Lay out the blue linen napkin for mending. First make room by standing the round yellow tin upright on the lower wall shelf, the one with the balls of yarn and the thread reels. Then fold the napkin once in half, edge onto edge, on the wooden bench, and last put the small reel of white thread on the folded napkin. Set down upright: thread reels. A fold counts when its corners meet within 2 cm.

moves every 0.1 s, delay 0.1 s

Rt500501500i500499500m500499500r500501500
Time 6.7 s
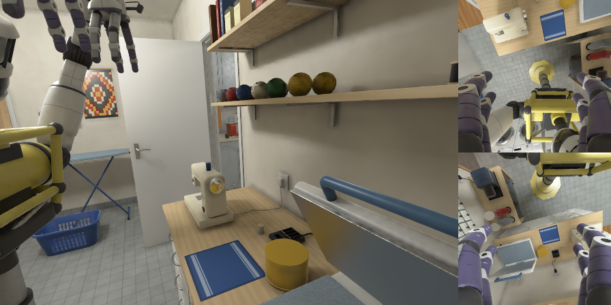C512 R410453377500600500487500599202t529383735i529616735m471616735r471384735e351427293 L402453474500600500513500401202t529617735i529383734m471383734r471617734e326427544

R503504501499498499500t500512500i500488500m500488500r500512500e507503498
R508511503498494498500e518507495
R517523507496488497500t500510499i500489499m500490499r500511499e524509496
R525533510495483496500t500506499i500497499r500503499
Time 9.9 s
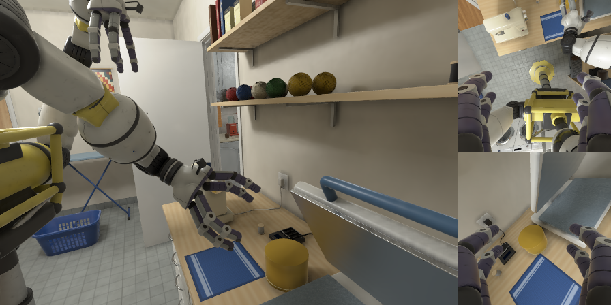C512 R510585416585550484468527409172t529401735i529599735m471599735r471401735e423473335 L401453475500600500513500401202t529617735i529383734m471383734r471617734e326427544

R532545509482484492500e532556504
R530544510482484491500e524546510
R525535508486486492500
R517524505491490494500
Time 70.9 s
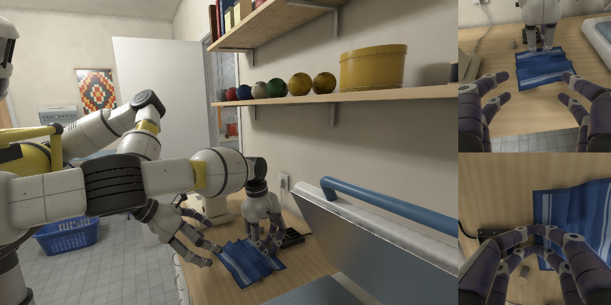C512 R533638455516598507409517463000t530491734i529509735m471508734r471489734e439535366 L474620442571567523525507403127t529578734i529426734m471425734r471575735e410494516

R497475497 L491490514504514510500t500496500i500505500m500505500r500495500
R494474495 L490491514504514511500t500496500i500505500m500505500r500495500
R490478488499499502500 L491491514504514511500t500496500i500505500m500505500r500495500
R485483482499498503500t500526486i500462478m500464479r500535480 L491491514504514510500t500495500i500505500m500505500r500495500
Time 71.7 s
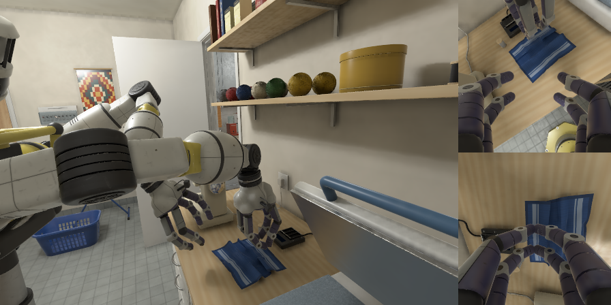C512 R523624443514599505409515461000t530490734i529509734m471508734r471489734e441519345 L465613452555584505477521405103t529566734i529438734m471437734r471563735e396481547

R478497471498498506500t500500499i500499499m500501499r500499499 L500494512504514510500t500495500i500505500m500505500r500495500e488496521
R478497472498499506500t500500499i500499499 L502495511503513510500t500495500i500505500m500505500r500495500e491499520
R476498474498499506500i500499499 L505495513503513510500t500495500i500505500m500505500r500495500
R473500477498498506500 L508495514504513509500t500495500i500505500m500505500r500495500
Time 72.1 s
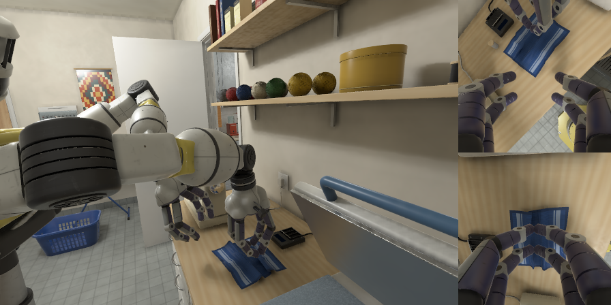C512 R515623432510599504410511459000t530488734i529511734m471510733r471487733e441515334 L464611456545590500457521412092t529561734i529443734m471442734r471557735e392480554

R472503483498498506500r500501500 L513496515504513509500t500495500i500505500m500505500r500495500
R473506490498498505500t500498500i500502501m500503501r500498501 L520498515504512509500t500495500i500505500m500505500r500495500
R473508496498498505500m500502501 L527500515504512509500t500495500i500505500m500505500r500495500
R474509500498498505500t500498501r500499501 L531502513504512508500t500495500i500505500m500505500r500495500
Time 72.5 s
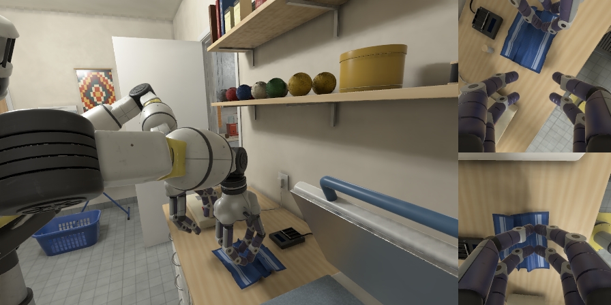C512 R504624425505600502410506456000t530487733i529511734m471511733r471486733e440512325 L468610462532595497438519424080t529554734i529449735m471448735r471552735e391484561

R475510504498499505500i500500501m500499501r500501501 L533502512503512508500t500495500i500505500m500505500r500495500
R476510507498499504500t500500501 L534502512503512507500t500495500i500505500m500505500r500495500e514519491
R479509507499499503500t500497500i500501500m500498500r500503500 L535503512504512507500t500495500i500505500m500505500r500495500e515517486
R482507506499498503500t500498500r500504500 L535503511504513507500t500495500i500505500m500505500r500495500e517519481
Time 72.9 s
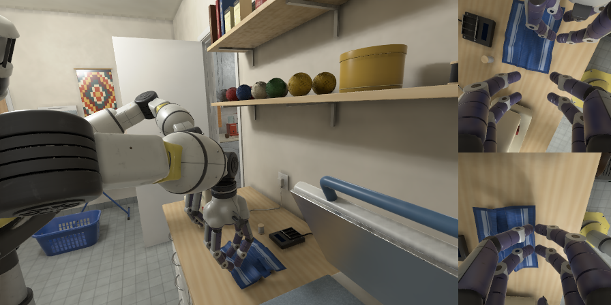C512 R493628426501600500411501454002t530485734i529512735m471511735r471486735e440513324 L481611468518598497423512437067t529548734i529455735m471454735r471546735e397493560

R490505503t500504498i500493497m500494497r500505497 L535503508504513506500t500495500i500505500m500505500r500495500
Rt500516493i500477489m500479489r500520489 L534504507504511505500t500495500i500505500m500505500r500495500
Rt500525488i500464480m500465480r500534481 L534505506504507503500t500495500i500505500m500505500r500495500
Rt500524488i500465480m500465480r500535481 L537505504503503500500t500495500i500505500m500505500r500495500
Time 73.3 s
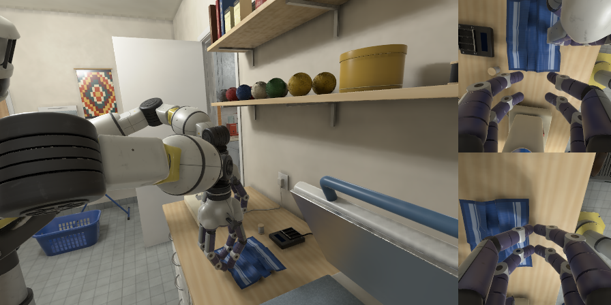C512 R488630427499600499412498453000t530488733i529508733m471509733r471489733e440513326 L496612473505600498411503455053t529540734i529462734m471461734r471539735e407505549

Rt500517492i500474486m500473486r500526487 L538506503502501498500t500495500i500505500m500505500r500495500
Rt500510495i500482491m500481491r500518491 L538507502502501498500t500495500i500505500m500505500r500495500
Rt500504497i500490495m500490495r500509495 L538508498502501498500t500496500i500505500m500505500r500495500
Rt500498500i500499499m500498499r500501499 L537509495502501498500t500496500i500505500m500505500r500495500e513516463
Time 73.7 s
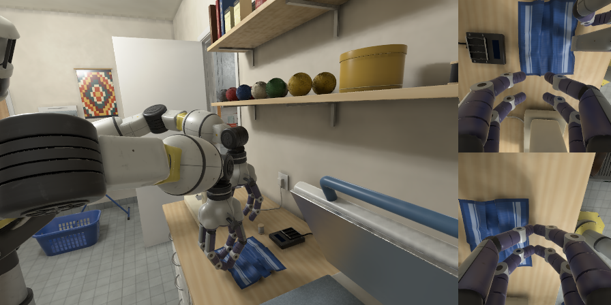C512 R488630427498600499412498453000t530488733i529508733m471509733r471489733e441514326 L511614474502600499409502458040t529534734i529468734m471467734r471533735e413514537

Rt500496500i500503500m500502500r500497500 L533511490502501498500t500496500i500505500m500505500r500495500
Ri500503501m500502500 L529512487t500496500i500505500m500505500r500495500
L523512483t500496500i500505500m500505500r500495500
Rt500510496i500486494m500486493r500515494 L519512481t500496500i500505500m500505500r500495500
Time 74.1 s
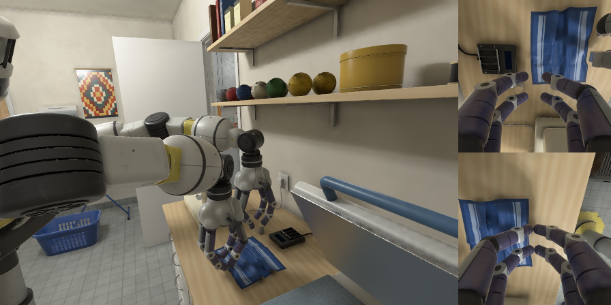C512 R488630427498600499412498453000t530484733i529510733m471511733r471486733e441514326 L523618471501600499409500459030t529529734i529473734m471472734r471527735e417521524

Rt500522490i500471484m500470484r500530485 L516513477502500497500t500496500i500505500m500505500r500495500
Rt500526488i500465479m500464479r500536480 L513514477t500496500i500505500m500505500r500495500
Rt500519491i500473485m500472485r500528485 L511512479t500496500i500505500m500505500r500495500
Rt500512494i500481490m500480490r500520490 L509509483t500496500i500505500m500505500r500495500
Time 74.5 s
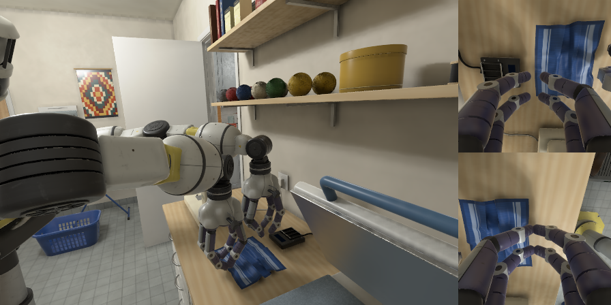C512 R488630427498600499412498453000t530488731i529507732m471508731r471489731e441514326 L530624462501600500409501460018t529523734i529480734m471479735r471521735e420531505

Rt500506497i500489494m500488494r500512494 L506505489t500496500i500505500m500505500r500495500
Rt500500499i500497498m500497498r500503498 Lt500496500i500505500m500505500r500495500
Rt500495501i500505501m500505501r500495501 Lt500496500i500505500m500505500r500495500
Rt500495501i500505502 Lt500496500i500505500m500505500r500495500
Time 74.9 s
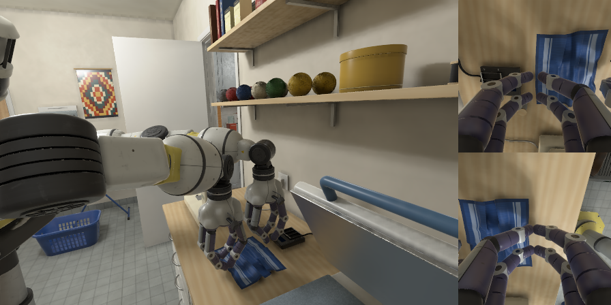C512 R488630427498600499412498453000t530486732i529508732m471509732r471488732e441514326 L532626459503600501409503459007t529518734i529486735m471485735r471515735e420533501

Lt500496500i500505500m500505500r500495500
Rt500509496i500487494m500486494r500514494 Lt500496500i500503500m500504500
Rt500522490i500470484m500470485r500530485 Lt500496501
Rt500526488i500464479m500464480r500536480 L501500499t500495500
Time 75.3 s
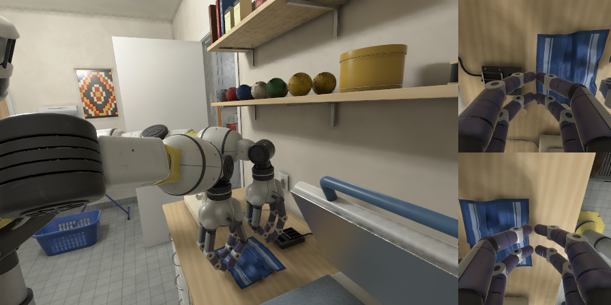C512 R488630427498600499412498453000t530486731i529507731m471509731r471488731e441514326 L532626459503600501409504459000t529514735i529490735m471488735r471511736e420533501

Rt500518492i500473486m500473486r500527486 Lt500498499i500504498m500505498r500495498
Rt500512495i500481491m500482491r500519491 Lt500497498i500506497m500507497r500493497
Rt500506497i500489495m500490495r500511495
Rt500499500i500497499m500498499r500502499
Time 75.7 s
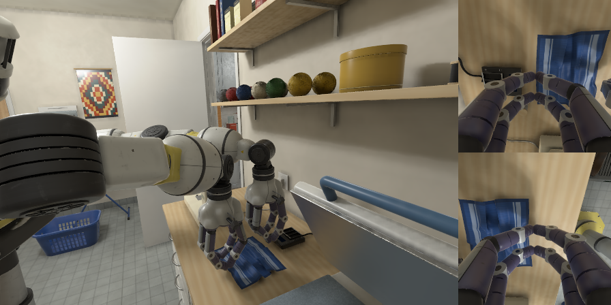C512 R488630427498600499412498453000t530488731i529507731m471508731r471489731e440514326 L532626458503600501409503459000t529512735i529490735m471489735r471511735e420533501

Rt500494502i500505502m500506502r500494502
Ri500506502 Lm500506498r500494498
hold
Rt500510496i500487494m500486494r500514494 Lm500505498r500495498
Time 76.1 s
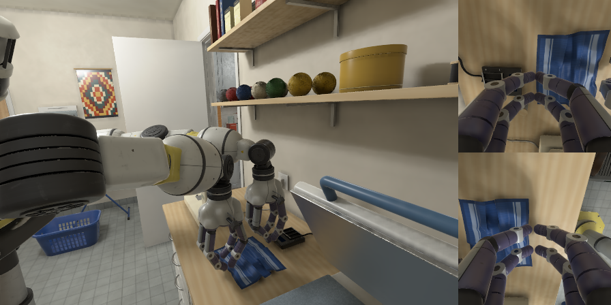C512 R488630427498600499412498453005t530482733i529512733m471514732r471483733e441514326 L532626458503600501409504459000t529512735i529490735m471489735r471511735e420533501

Rt500522490i500470485m500470485r500530485 Lt500498499
Rt500526488i500464480m500464480r500536481 Li500504499
Rt500519491i500474486m500474486r500527486
Rt500512494i500482491m500482491r500518491
Rt500506497i500490495m500490495r500510495 Li500504498
Rt500500499i500498499m500498499r500502499 Lm500504498r500496498
Rt500495502i500506503m500506503r500494503
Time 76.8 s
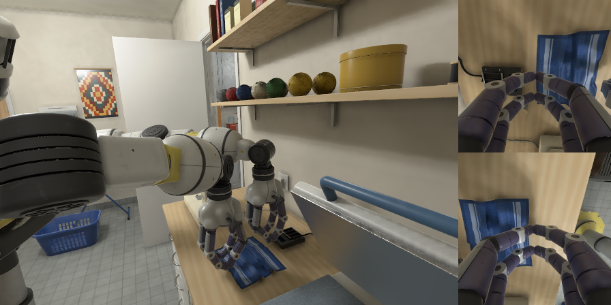C512 R488630427498600499412498453000t530487731i529507731m471508730r471488730e440514326 L532626458503600501409504459000t529512735i529490735m471489735r471511735e420533501

Rt500495502
Rt500497501r500496502 Lm500504498r500496498
Rt500510496i500487494m500487494r500514494
Rt500522490i500470484m500470484r500531485 Lt500498499
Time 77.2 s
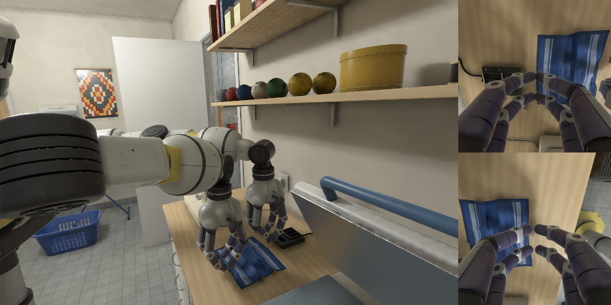C512 R488630427498600499412498453005t530482733i529512733m471514733r471483733e441514326 L532626458503600501409504459000t529512735i529490735m471489735r471511735e420533501

Rt500526487i500464479m500463479r500537480
Rt500518491i500473485m500473485r500527486 Li500503498
Rt500512495i500481491m500481491r500518491 Lm500503498r500497498
Rt500506497i500490495m500489495r500510495
Rt500500499i500498499m500497499r500502499
R502502502t500494501i500506502m500505502r500494502 L499503500t500499499
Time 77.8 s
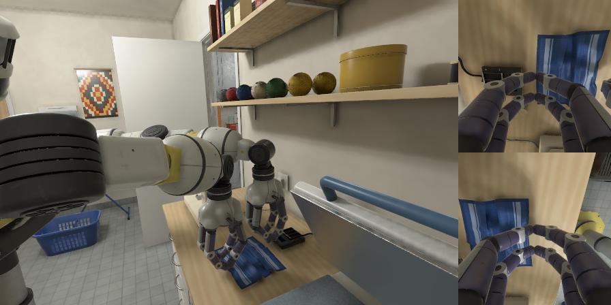C512 R488630427498600499412498453000t530487731i529507731m471509731r471488731e441514326 L532626458503600501409504459000t529512734i529490734m471489734r471511734e420533501

R504506505t500495502m500506502 L498510498
R506510509 L497517497i500503499
R507513510t500509497i500488495m500488495r500512495 L497521496
R507513509t500521491i500471486m500471486r500529487 L497519497
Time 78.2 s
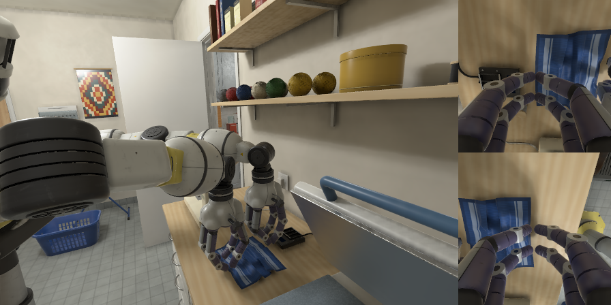C512 R490632429498600499412498453005t530482733i529512733m471514733r471483733e441516328 L532630458503600501409503459000t529513734i529490734m471489734r471511734e420535501

R504511506t500527487i500463479m500463479r500537480 L498515498t500498499
R502509503t500519491i500473485m500472485r500528486 L500512499
R501508501t500513494i500481491m500480490r500520491e500500501 L500510500
R499507500t500508497i500488495m500487495r500513495 L500508500m500503499
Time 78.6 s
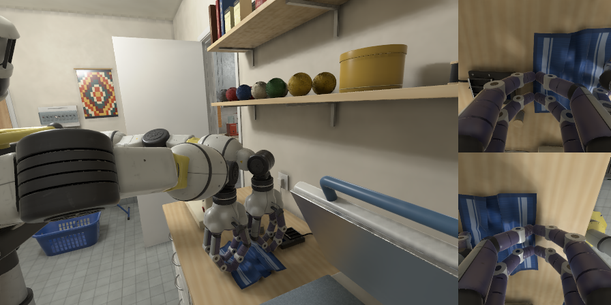C512 R492637432498600499412497453000t530487731i529507731m471508731r471489730e442519333 L531637457503600501409503459000t529513734i529490734m471489734r471511734e421538501

R494504499500501500500t500516493i500477489m500476489r500524489 Lt500489495i500518492m500517492r500482492
R490501498500502500500t500525488i500466480m500465480r500535481 Lt500479490i500533483m500532483r500467483
R489500497i500465480m500464480r500536481 L500502500t500472485i500542476m500542476r500458476
R489500497500501500500 Lt500472486
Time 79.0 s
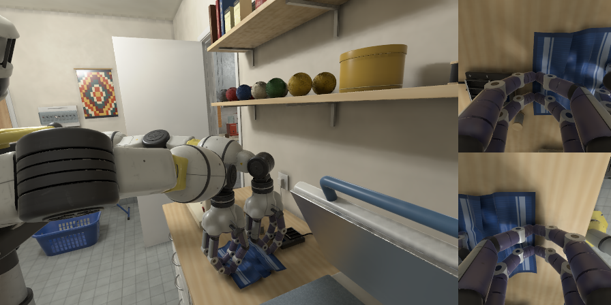C512 R489639431498600499411498454000t530488732i529507731m471508731r471489731e442518331 L531638457503600501409503459000t529511733i529492733m471490733r471509733e421539502

R488500498500501500500 Lr500459477
R489500498500502500500t500525488m500464480r500536481 Lr500458477
R489500498i500464480 Lm500542477
R489500497500502501500m500463480
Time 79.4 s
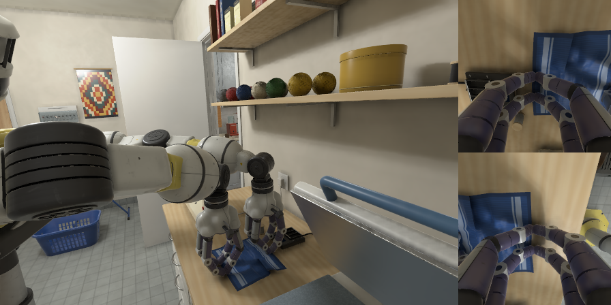C512 R485639430499600499410499456000t530488732i529507731m471508731r471489731e441516329 L531638457503600501409503459000t529511733i529493733m471490733r471509733e421539502

R489500497r500537481 Lr500458476
R491500498t500525488i500463480 Lt500472486i500541476m500543476
Rm500463479
Rm500462479r500537480
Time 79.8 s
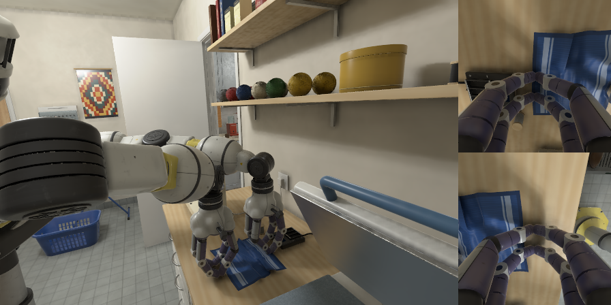C512 R481639429499600499409499458000t530488732i529507732m471508732r471490732e441515326 L531638457503600501409504459000t529511733i529492734m471490734r471509734e421539502

Rt500523488i500466481m500465481r500534481
Rt500518491i500474486m500473486r500526486
R500497500t500514492i500478488m500477488r500522488
R501490500t500502497i500495495m500494495r500507495
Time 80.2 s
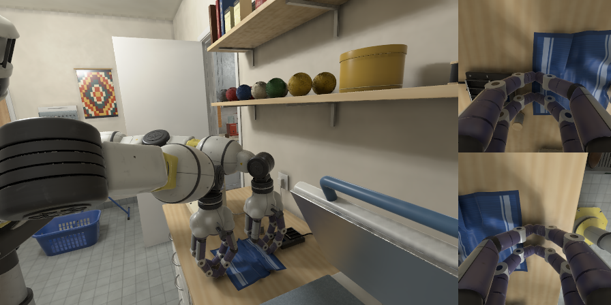C512 R480639429498600499409498458000t530488733i529507732m471508732r471489732e441515327 L531638457503600501409504459000t529511733i529492734m471490734r471509734e421539502

R503485501500499500500t500487501i500516501m500514501r500488501
R507487501500498501500t500481502i500525504m500523503r500479503
R510493501500498501500t500484502i500522504m500521503
R512499501t500494501i500511502m500511502r500489502
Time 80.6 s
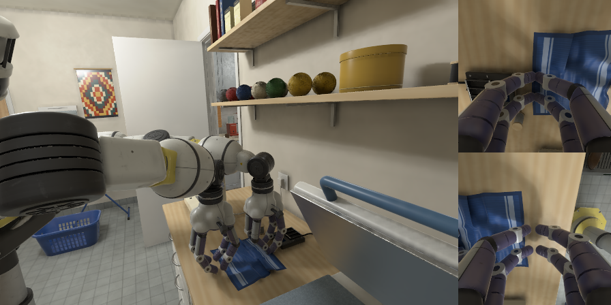C512 R481633429498600499410498456018t530476733i529520733m471520733r471479733e441513326 L531638457503600501409504459000t529511733i529492734m471490734r471509734e421539502

R511502502500499500500i500502500m500503500r500498500
R509505502t500501500m500499500r500501500
R506507501t500501500i500499500
R503509500t500501500i500499500r500502500
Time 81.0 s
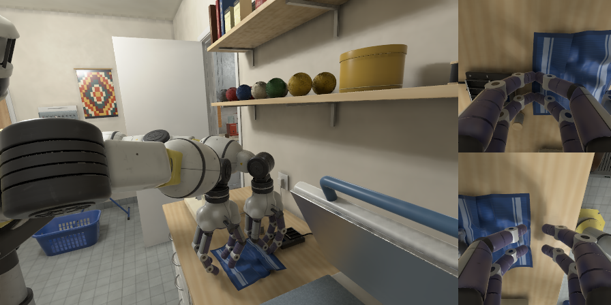C512 R486634430497600499411497455035t530470734i529530735m471530735r471469735e441516328 L531638457503600501409504459000t529511733i529492734m471490734r471509734e421539502

R501509500t500501500i500499500m500499500
R500509500t500501500i500499500
R500507500500500500500m500499500
hold
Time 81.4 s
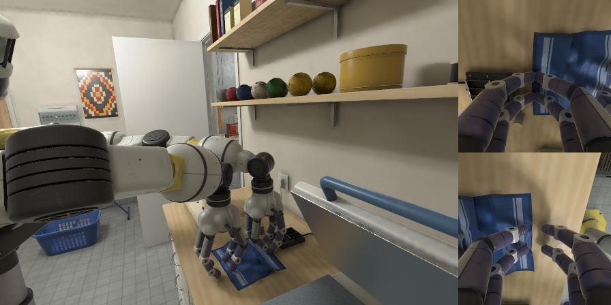C512 R487637430497600499411497455033t530471734i529529735m471529734r471471735e442518329 L531638457503600501409504459000t529511733i529492734m471490734r471509734e421539502

R500502499i500498499m500499500r500501500
Rt500505499i500491497m500492498r500508498
Rt500509497i500485495m500486495r500514495
R498501499t500510497i500485495m500485495r500515495
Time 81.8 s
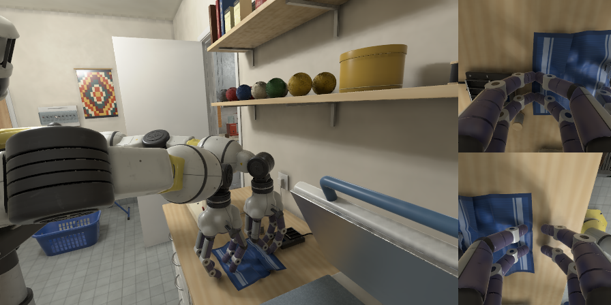C512 R487638430498600499411497455028t530473734i529526734m471527734r471474734e442518329 L531638457503600501409504459000t529511733i529492734m471490734r471509734e421539502

R495500499t500505499i500493498m500493498r500507498e499495499
R493500498500501500500t500492503i500512504m500512504r500488504
R491500498i500515505m500514505r500486505
R491500498t500493502
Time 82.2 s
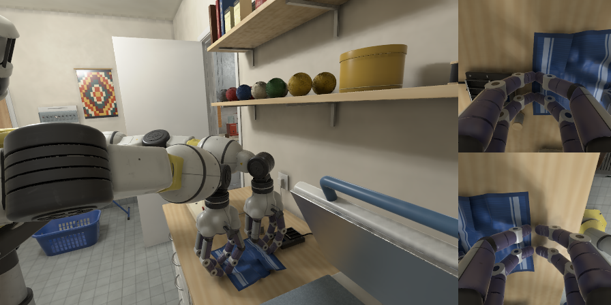C512 R485638430498600499410497456018t530477733i529520732m471521733r471479732e441516328 L531638457503600501409504459000t529511733i529492734m471490734r471509734e421539502

R495501499t500496501
hold
Rt500499501r500498501
R500500500500500500500 L500500500
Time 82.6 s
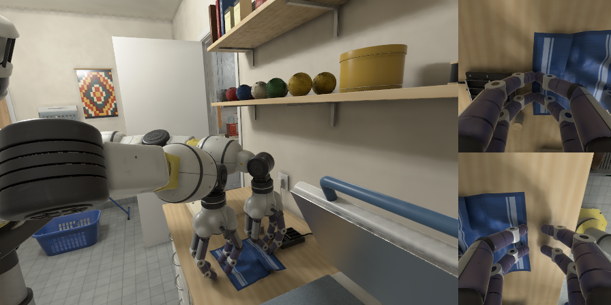C512 R483638429498600499410498456030t530472734i529528734m471527735r471473734e441516327 L531638457503600501409504459000t529511733i529492734m471490734r471509734e421538502

hold
hold
hold
hold
Rr500499500
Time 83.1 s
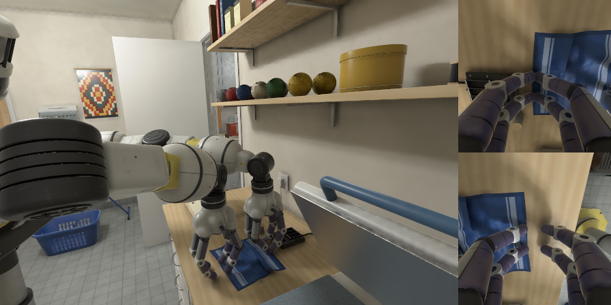C512 R483638429498600499410498456030t530472735i529528734m471527735r471472735e441515327 L531638457503600501409504459000t529511733i529492734m471491734r471509734e421538502

Rt500499500
R501497500
R502491501
R506488502500499500500t500501500
R512492504r500501500
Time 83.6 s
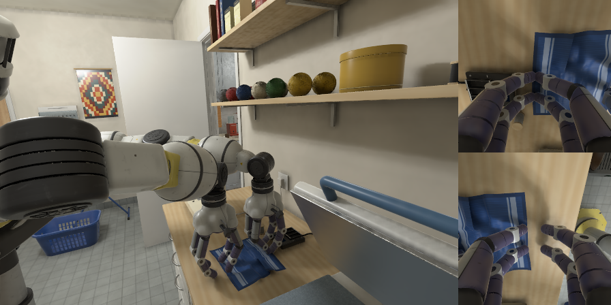C512 R483636429498600499410498456031t530471735i529528734m471527735r471472735e441515327 L531638457503600501409503459000t529511733i529492734m471491734r471509734e421538502

R514499504
R512505503499500501500
R508507502 L500501500
R504509501 L500502500
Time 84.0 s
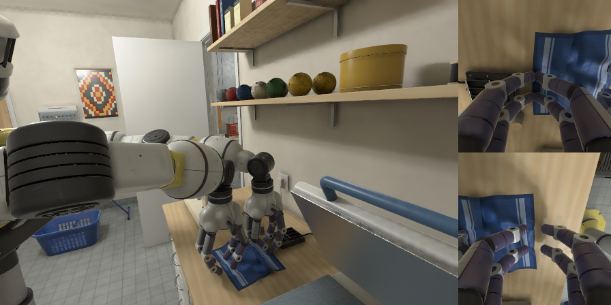C512 R488635431497600498411496455030t530472735i529528734m471527735r471472735e441516330 L531638457503600501409503459000t529511733i529492734m471491734r471509734e421538502

R501509500
R500508500 L500503500
R500506500
Rt500499500r500499500
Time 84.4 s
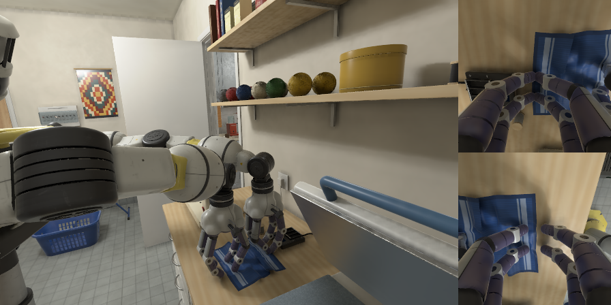C512 R489638431498600498411497455029t530473735i529528734m471527735r471473734e442518331 L531638457503600501409504459000t529511733i529492734m471491734r471509734e421539501

hold
Rt500498500r500498501
R499505500500499501500r500497501
Rt500497501
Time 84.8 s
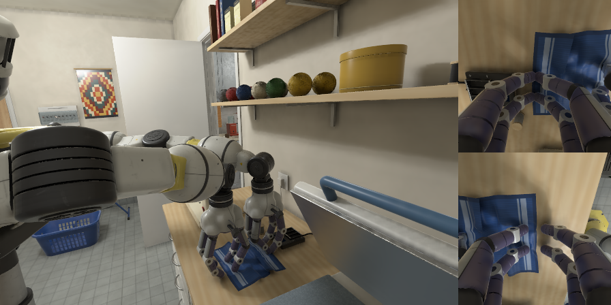C512 R489638431498600499411498455029t530473734i529528734m471527735r471474734e442518331 L531638457503600501409504459000t529511733i529492734m471491734r471509734e421539501

Rr500497502
R498504499r500497502
R495504499
R493505498500501501500t500497501r500497502
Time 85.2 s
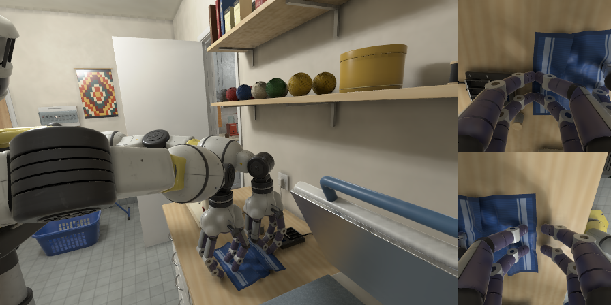C512 R489638431498600499411498454030t530472734i529528734m471527735r471473734e442518330 L531638457503600501409504459000t529511733i529492734m471491734r471509734e421539501

R492505498
R491505498r500498501
R491505498t500500501
R491505498499501502500t500501501
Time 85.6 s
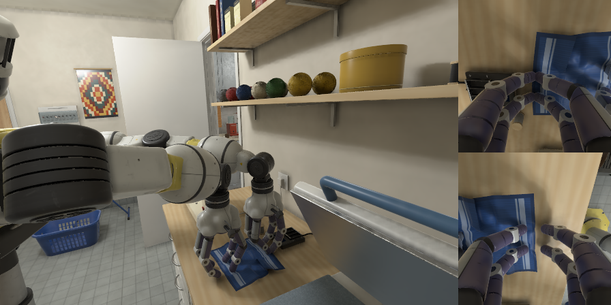C512 R486638431499600500410499456032t530470735i529528734m471527735r471471735e442517328 L531638457503600501409504459000t529511733i529492734m471491734r471509734e421539501

R492506497
R492506497t499502500r500501500
R491506497499500502500t499502499
R493506498t500502499r500502500
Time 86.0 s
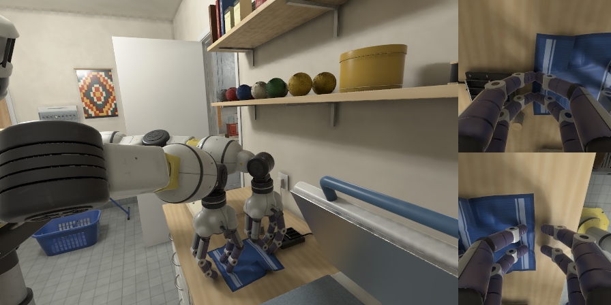C512 R483638430499600500410499456031t529471736i529528734m471527735r471470735e441516327 L531638457503600501409504459000t529511733i529492734m471491734r471509734e421539501

Rt500502499
R498505499r500502500
Rt500501500
R498505499r500502500
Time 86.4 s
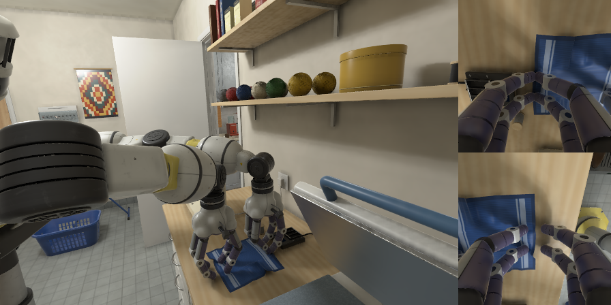C512 R482638429499600500410499457029t529473734i529528734m471527735r471472735e441516326 L531638457503600502409504459000t529511733i529492734m471491734r471509734e421539501

R497505499
R495505499499501501500
R493505498t501500500
R492505498499501501500
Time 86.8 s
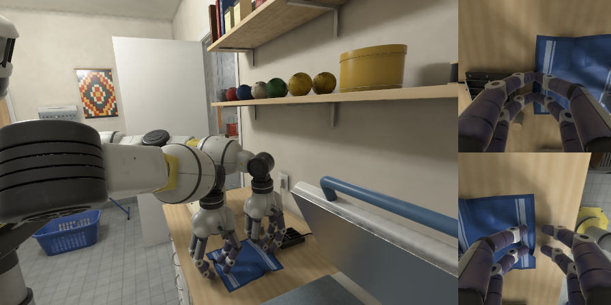C512 R481638429499600500410499457029t529473735i529528734m471527735r471472735e441516326 L531638457503600501409504459000t529511733i529492734m471491734r471509734e421539501

R493505498499501502500
hold
hold
hold
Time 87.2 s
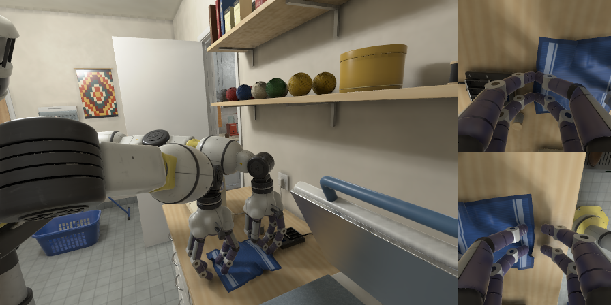C512 R480638429499600500409499458030t530472735i529528734m471527735r471472735e441515325 L531638457503600501409504459000t529511733i529492734m471491734r471509734e421539501

hold
hold
R498498499 L501494500
R498490499t499500500 L501485500
R500481499e497488501 L500476502
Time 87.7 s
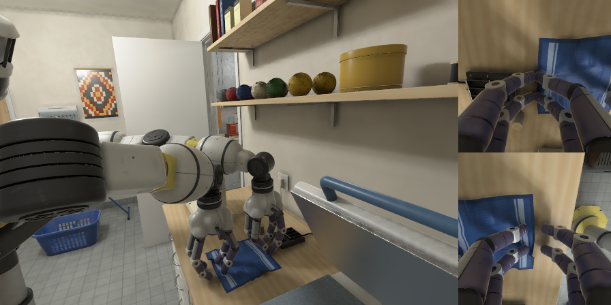C512 R479637429498600499409498458030t530472734i529528734m471527735r471473735e441514325 L531636457503600502409504459000t529511733i529492734m471491734r471509734e421537502

R501477499 L497472504
R503480498r500499500 L492472513
R506485495 L487472523
R508489493 L479470532i500540477m500542476r500459476
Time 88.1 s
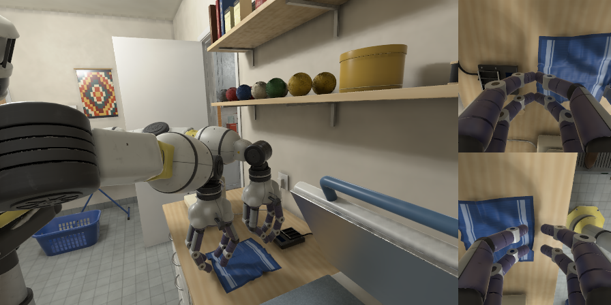C512 R480629428498600499409498458030t529472735i529528734m471527735r471473735e440510325 L529626460504600502409505459000t529511733i529492734m471491734r471509734e420530507

R508491493 L471468535
R509494493 L461470529498496502500t500475487i500537479m500538478r500462478e484462559
R509495493 L454475519498493503500t500481490i500529484m500530483r500470483
R509496492 L448480508499491503500t500487493i500521489m500522488r500478488
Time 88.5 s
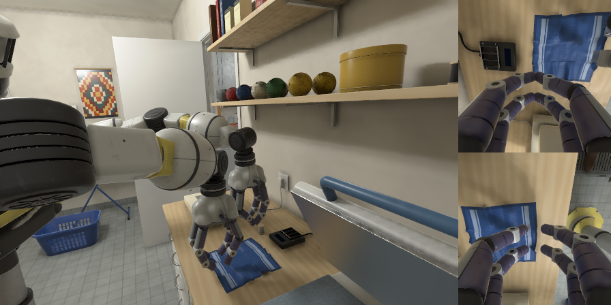C512 R484625425497600499409497458030t529472735i529528734m471527735r471472735e439509322 L515613472506600502410506456000t529511733i529492734m471491734r471509734e414514532

R510495492500500499500 L445483502499490504500t500493496i500512494m500514493r500486493
R511495494 L443483499499490504500t500499499i500503498m500505498r500495498e482475529
R512495495 L445480498499490505500t500501500i500499500m500501499r500499499e482475523
R513495497 L446478498499490505500r500499499e481475521
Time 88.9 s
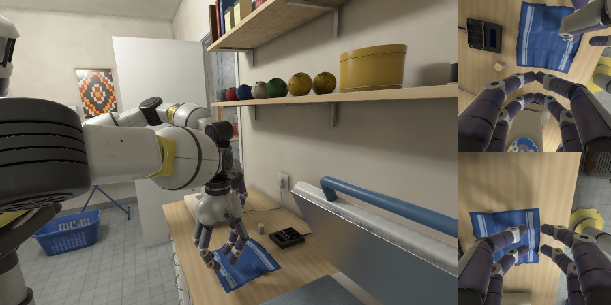C512 R488623422498600500409498458030t529472735i529528734m471527735r471472735e439509320 L493606472506600502417506444000t529513733i529491734m471489734r471510734e405501549

R515495499 L448476497499490505500e481476519
R516496502 L448475497499490504500e480477518
R518496505 L447474498499490504500t500495497i500508496m500509496r500492496e479476517
R518496508 L448474501499490504500t500501501i500497501m500498501r500502501e478478517
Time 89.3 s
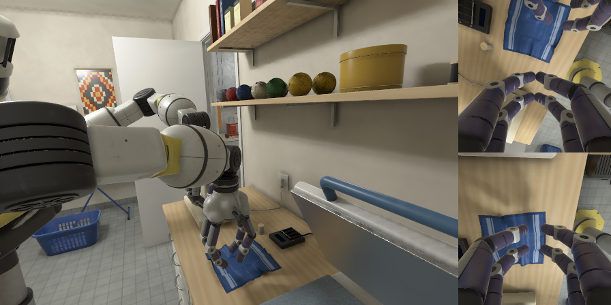C512 R495621423497600500409497458030t529472735i529528734m471527735r471472735e440511324 L468594471505600501428505431000t529513733i529491734m471489734r471511734e393486560

R518497510500500498500 L450473503499490504500t500502501e477478517
R516499511 L449473507499489504500e475480519
R515498514 L449472510499489504500t500499500i500499500e472481521
R513498517 L450472515499490504500i500501500m500501500r500499500e470482523
